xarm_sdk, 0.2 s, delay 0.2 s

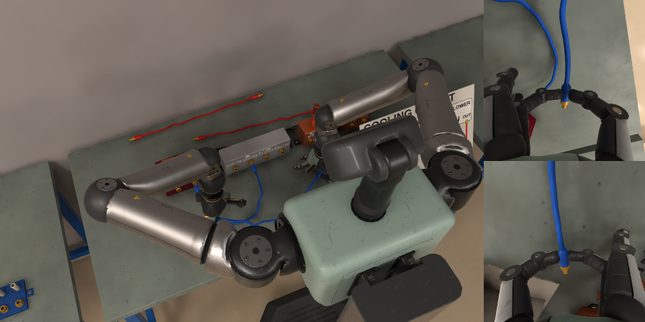R 429 -146 23, 2 -2 -100, 88 47 0, 8, tips 0 -15 128, 23 84 143, 0 11 130, -23 89 140. L 384 248 88, 1 4 -100, -84 54 1, 8, tips 0 15 130, 23 -78 145, 0 -10 131, -23 -78 145. Base. Camera -241 353 1372, 52 -17 -84, -37 -93 -4
right.set_servo_cartesian([429.1, -145.6, 22.6, 179.9, 1.7, 118.1])
right.set_gripper_position(54)
right.move_thumb(0.0, -15.0, 128.1)
right.move_index(23.0, 84.3, 142.9)
right.move_middle(0.0, 10.8, 129.8)
right.move_ring(-23.0, 88.9, 140.1)
left.set_servo_cartesian([383.9, 248.4, 88.4, 179.5, 2.2, -122.9])
left.set_gripper_position(54)
left.move_thumb(0.0, 15.4, 129.6)
left.move_index(23.0, -78.1, 144.7)
left.move_middle(0.0, -10.3, 131.2)
left.move_ring(-23.0, -78.2, 145.4)
base.move(0.0, 0.0, 0.0)

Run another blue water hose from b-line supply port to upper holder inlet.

right.set_servo_cartesian([435.1, -150.7, 28.7, 179.9, 1.7, 128.4])
right.set_gripper_position(0)
right.move_thumb(0.0, -2.6, 121.1)
right.move_index(23.0, 88.7, 139.5)
right.move_middle(0.0, -9.0, 117.4)
right.move_ring(-23.0, 88.7, 140.4)
left.set_servo_cartesian([396.7, 221.2, 89.5, 179.7, 1.8, -131.8])
left.set_gripper_position(0)
left.move_thumb(0.0, 0.5, 119.5)
left.move_index(23.0, -79.0, 144.6)
left.move_middle(0.0, 11.4, 116.1)
left.move_ring(-23.0, -78.7, 144.8)
base.move(-0.1, 0.0, 0.0)
